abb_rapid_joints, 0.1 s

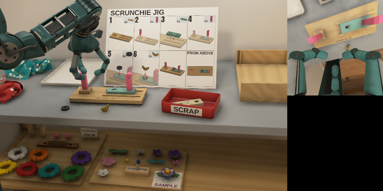R joints 35 5 104 40 -101 107, 394 -132 110, 0 -1 -100, -65 -76 0, 41, tips 0 -30 137, 25 14 136, -25 14 137. Torso joints 809. Camera -575 -635 541, 86 28 -43, 28 -96 -6
MoveAbsJ [34.5,5.2,104.4,40.3,-100.8,107.2], vmax, fine, tool0;
g_MoveTo 41.4;
Set_thumb [0.0,-29.9,136.7];
Set_index [24.9,14.4,136.1];
Set_middle [-24.6,14.2,136.8];
Set_torso [808.7];

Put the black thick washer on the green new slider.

MoveAbsJ [32.1,0.8,107.9,40.3,-100.5,106.2], vmax, fine, tool0;
Set_thumb [0.0,-30.2,137.4];
Set_index [24.6,14.1,136.1];
Set_middle [-24.9,14.3,136.9];
